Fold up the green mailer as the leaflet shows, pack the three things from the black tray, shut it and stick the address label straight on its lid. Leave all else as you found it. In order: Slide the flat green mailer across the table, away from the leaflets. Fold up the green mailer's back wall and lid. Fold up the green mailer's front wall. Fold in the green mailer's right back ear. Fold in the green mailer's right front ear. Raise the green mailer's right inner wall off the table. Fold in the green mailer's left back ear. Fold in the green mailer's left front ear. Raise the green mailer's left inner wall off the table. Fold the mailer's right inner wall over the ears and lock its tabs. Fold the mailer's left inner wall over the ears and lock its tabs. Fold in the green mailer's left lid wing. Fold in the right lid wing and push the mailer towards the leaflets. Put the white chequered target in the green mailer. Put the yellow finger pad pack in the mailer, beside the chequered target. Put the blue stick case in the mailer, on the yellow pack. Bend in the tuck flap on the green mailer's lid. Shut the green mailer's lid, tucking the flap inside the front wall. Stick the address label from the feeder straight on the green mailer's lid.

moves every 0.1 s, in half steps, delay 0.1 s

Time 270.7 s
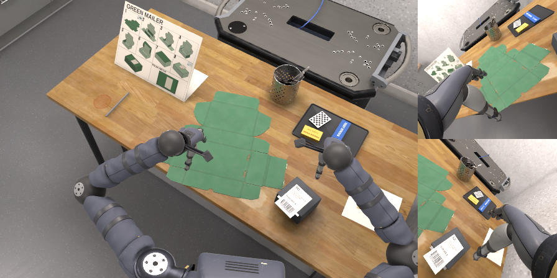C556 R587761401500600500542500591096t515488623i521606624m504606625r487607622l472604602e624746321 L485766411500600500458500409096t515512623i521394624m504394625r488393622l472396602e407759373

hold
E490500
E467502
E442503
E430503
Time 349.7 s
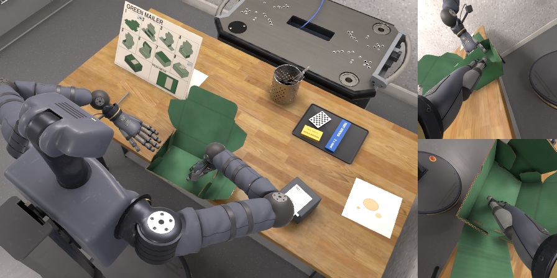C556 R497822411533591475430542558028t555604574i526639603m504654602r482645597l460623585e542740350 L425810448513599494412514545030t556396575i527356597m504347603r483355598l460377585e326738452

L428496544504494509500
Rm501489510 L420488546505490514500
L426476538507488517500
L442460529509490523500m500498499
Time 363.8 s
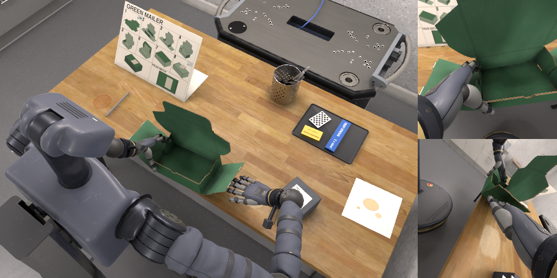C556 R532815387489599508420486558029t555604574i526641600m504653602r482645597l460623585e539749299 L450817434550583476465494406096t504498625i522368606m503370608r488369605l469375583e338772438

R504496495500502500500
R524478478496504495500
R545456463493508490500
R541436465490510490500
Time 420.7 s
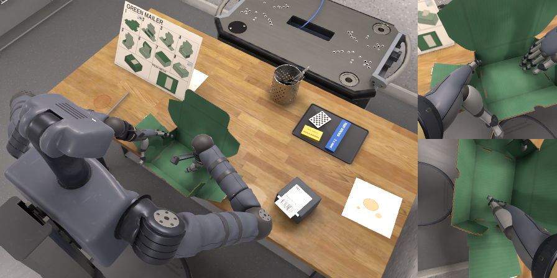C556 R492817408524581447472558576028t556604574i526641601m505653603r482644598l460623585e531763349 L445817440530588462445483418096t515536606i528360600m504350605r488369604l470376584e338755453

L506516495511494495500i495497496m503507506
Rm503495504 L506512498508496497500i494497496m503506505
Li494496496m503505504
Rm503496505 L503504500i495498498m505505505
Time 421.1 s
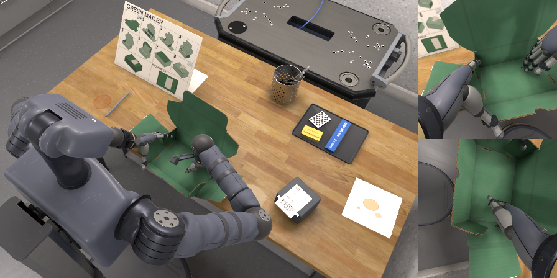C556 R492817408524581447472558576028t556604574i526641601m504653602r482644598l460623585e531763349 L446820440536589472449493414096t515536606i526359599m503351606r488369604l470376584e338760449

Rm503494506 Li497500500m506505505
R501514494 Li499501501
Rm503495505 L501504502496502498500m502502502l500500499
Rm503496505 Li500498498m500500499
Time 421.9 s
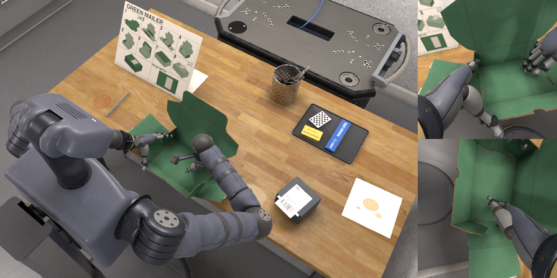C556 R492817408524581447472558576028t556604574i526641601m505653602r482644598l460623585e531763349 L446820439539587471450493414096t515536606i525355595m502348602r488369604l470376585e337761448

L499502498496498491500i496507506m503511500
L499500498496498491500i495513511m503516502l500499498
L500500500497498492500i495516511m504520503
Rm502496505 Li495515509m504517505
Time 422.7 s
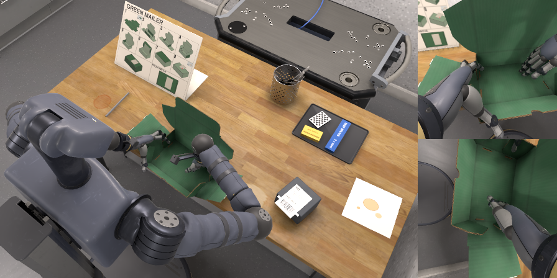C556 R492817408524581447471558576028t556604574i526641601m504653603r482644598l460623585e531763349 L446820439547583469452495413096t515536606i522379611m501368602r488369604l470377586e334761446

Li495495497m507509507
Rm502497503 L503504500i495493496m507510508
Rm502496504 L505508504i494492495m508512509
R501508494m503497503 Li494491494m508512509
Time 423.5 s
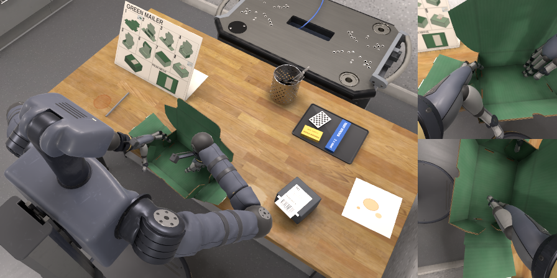C556 R492814408525580445471561574026t556604574i526641601m506648609r482644598l460623585e531762350 L447820439547583470452496412096t515537606i523373610m502367606r488369604l470377586e335761446

R525412467513488508500m498505495 Lm508516508
R535424453517490510500m498505494 Li491492492
R545438443521494512500 Lm508518508
R552454435523498515500m499503496 Li490492491
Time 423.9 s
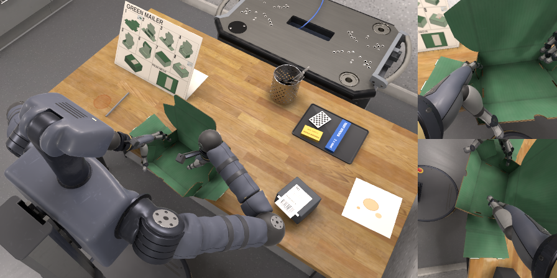C556 R497796401524586455461551577027t556604574i526641601m505650606r482644598l460623585e539755340 L447820439547583470452495413096t515536606i523372609m503366607r488369604l470377586e335761446

R555472429525502514500e523444348 Lm509519508
R558492426528506515500 L502506499497500500500i490491491
R561512424528510515500 Lm509520509
R560526422528512515500 Li490491491m509521508
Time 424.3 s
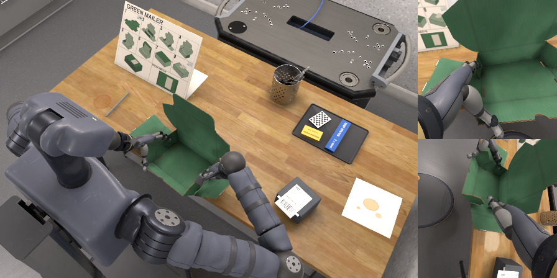C556 R508790387514595473457530585027t556604574i526641600m504650606r482645598l460623585e544743307 L447820439547583470452495413096t515537606i522372608m503367607r488369604l470377586e335761446

R558536426527512513500
R557546432525510511500 Li489491491m509522508
R556554435521510509500
R547548446516510505500 Lm509523508
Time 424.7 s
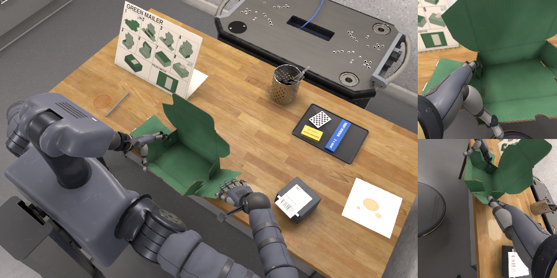C556 R520797372503600492462508592027t556604574i526641600m504650606r482645598l460623585e537720280 L447820439546583469451495413096t515537606i522371608m503367607r488369604l470377586e335761446

R526526474510506503500 Li489491490
R508508494503502500500 Lm509524508
Li489490490
Lt498499501m509525508
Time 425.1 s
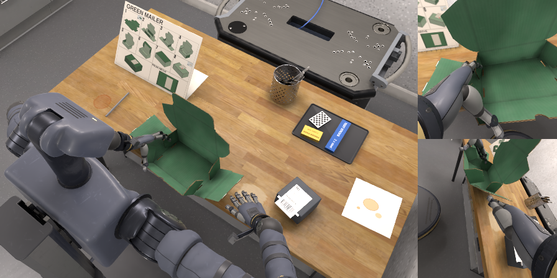C556 R526804365500600500467500594027t556604574i526641600m504650606r482645598l460623585e535712277 L447820439546583469452495413096t515537606i522372608m503367607r488369604l470377586e335761446

hold
R499496506 Li488490490m510526508
R487462527493490497500
R475424550486482495500 Lm510527508
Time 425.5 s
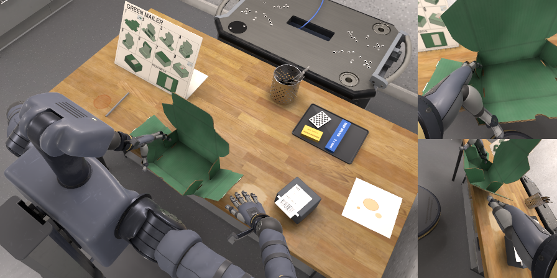C556 R526803365500600500467500594027t556604574i526641600m504650606r482645598l460623585e535712277 L447820439546583469452495413096t515537606i522370608m503367607r488369604l470377585e335761446

R459418566486484495500 Li488491489
R445430571488490497500 Lm510527508
R434446572489496495500 Lm510527508
R425458577491500494500i501503496e532594610 Li488491489
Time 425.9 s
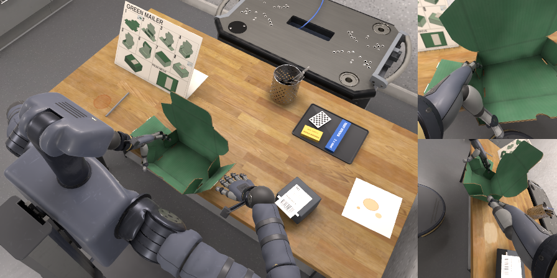C556 R517788377504600491457510590027t556604574i526641600m504650606r482645598l460623585e539725284 L447820439546583469451495413096t516537606i521371608m503368607r488369604l470377585e335761446

R415470581493504497500m500503496 Lm510528508
R410476580496508498500
R406484578496512498500m501504495 Li488490489
R404490579497514500500i499500500 Lt497499501
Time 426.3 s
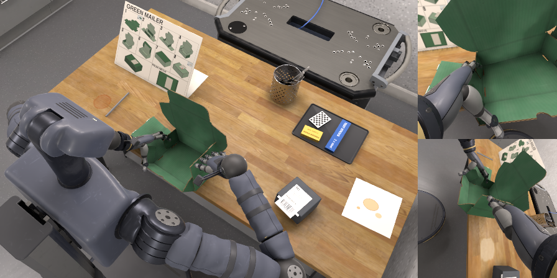C556 R500780394506599486460516590027t556604574i527641600m504650607r482645598l460623585e544744311 L447820439546583469451494413096t516537606i521371607m503370608r488369604l470376585e335761446

R403496577497516500500i500503497m501504494 Li488493492m510519505
R402502576499518498500 Li491501499m507503501
R398512574497518500500m503503496 Li497506506m507495499
R401518574493516500500i506500500m504501498 Lt502500500i503508509m499485497
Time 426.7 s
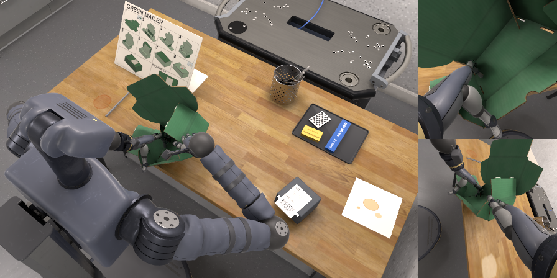C556 R480777411505599486473514595030t556604574i520645595m502653602r482645598l460623585e538755343 L447820439546583469451494413096t512536607i514359595m510396616r488369604l470376585e335761446

R406530578487516499500m505502497 Li505509510m502483497
R414538582482516498500i508498502m506500499 Lt502500499i504509508m501482496
R424546582476516498500i510496505m508498501e425490608 Lt502501499i504507506m500484496
R438552582473516497500i509494508m509497503e436470596 Li505512510m499487496
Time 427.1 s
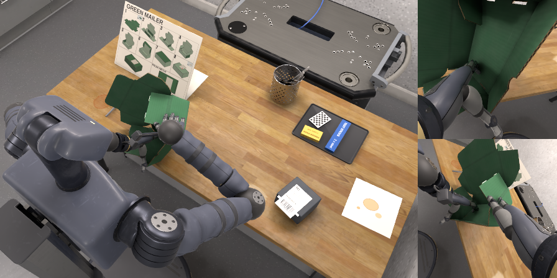C556 R460775428500600495491505599036t556604574i521650587m497659594r482645598l460623585e524759366 L446819439548583472454497411096t514536606i518361599m508380612r488370604l470376585e334761445

R473552569470508497500i510492509m510495505e458474562 Li505512510m497493497
R512544551i509493507m510495506r503497504 Li505509507m497499499
R534532540i508495504m510495505r502496505
R537532535i506492507m509490511r501496506 Li500500501
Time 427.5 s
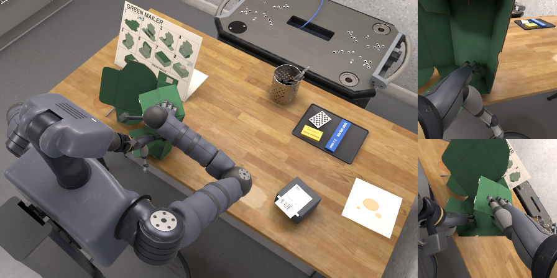C556 R454778443501600493502507600035t556604574i528647592m503661590r482649592l460623585e517754379 L447821439547583470452495412096t515537606i523374609m504369608r488370604l470376585e335762445

R539532536i503493507m507489512r500495506 Li498496497
R536528536i503495505m504491511r501495507 Li497496497m501500500
R531528529i503500500m503492510r501496504
R527528520i502500500m502493509r501497503
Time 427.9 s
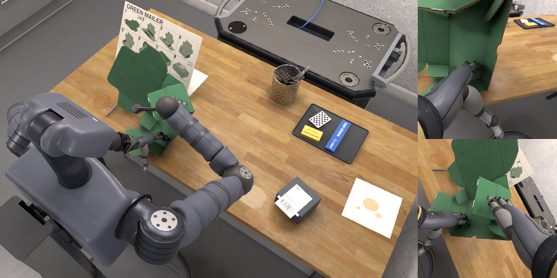C556 R462781451501599488501512599029t556604574i533640598m508656596r482645597l460623585e518753379 L447821439547583469452494413096t515537606i522372608m503370608r488370604l470376585e335761446

R518522512i496500501m502493509r500501498 Li501499499
Ri495500501m501494508r500503496 L500500500
R491502487494498502500i498499502m501497504
R475490472i498499502m500496504
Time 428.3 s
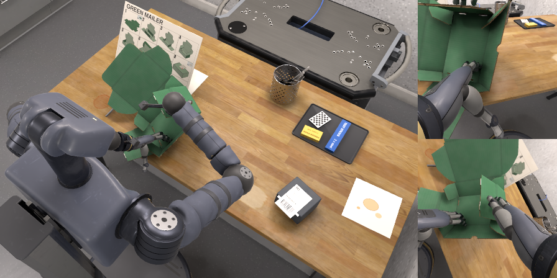C556 R465784454501599484500516599028t556604574i531642597m508652603r483641602l460623585e518753379 L447821439547583469452494413096t515537606i521370607m504370608r488370604l470376584e335761446

R465488461i497499502m499496504r499503496
R461490456i496499502
R473498445494492499500i498502499m499498503
R490504435492486499500i499502498m499498502e520502480
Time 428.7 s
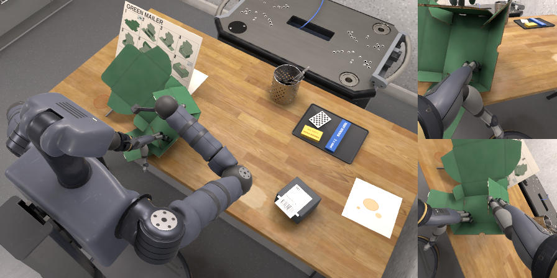C556 R459782446500599484500516599027t556604574i528641599m506651604r483641602l460623585e517754379 L447820439547583469452495413096t515537606i521370606m504370608r488370604l470376584e335761446

R515510428487482499500m499499502
R533512427484480499500m499498502
R546518430484476499500i500501499
R554520434483474497500m500502498
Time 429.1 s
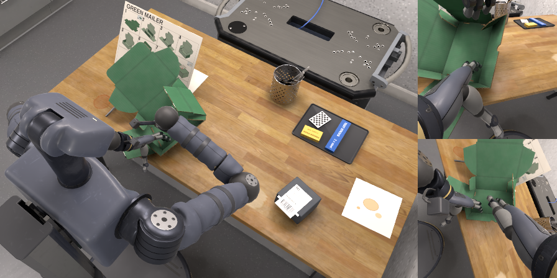C556 R461783431504597477488524596028t556604574i527643597m505650605r483641602l460623585e523754372 L447821439547583469452494413096t515537606i521370606m504370608r488370604l470376584e335761446

R558526441483472497500m500504496
R560532447485472496500
R563540454484472495500
R565548463484472495500
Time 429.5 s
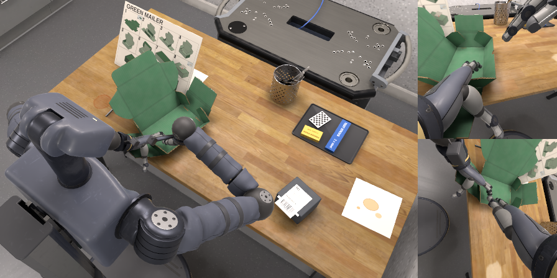C556 R473789418512594467469535589030t556604574i527644597m505653603r482641602l460623585e532754359 L447821439547583469452494413096t515537606i521370606m504370608r488370604l470376584e335761446

R567552469485472493500
R564552473488472494500
R542536482492482496500
R515514494
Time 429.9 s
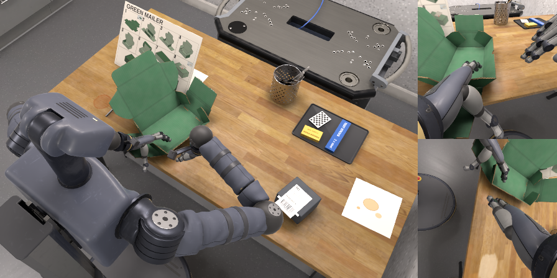C556 R488799410524589461453546576030t556604574i527644597m505653602r482641602l460623585e537753349 L447821439547583469452494413096t515537606i521370606m504370608r488370604l470376584e335761446

hold
R498498501500500500500
hold
hold
